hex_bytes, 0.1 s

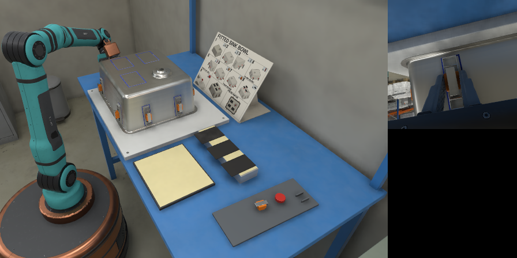R -414 733 1374, 39 61 -69, 87 0 50, 24. Base. Camera 794, 0 63 78, 100 0 0

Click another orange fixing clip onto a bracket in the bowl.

800800800800800800D22800800800
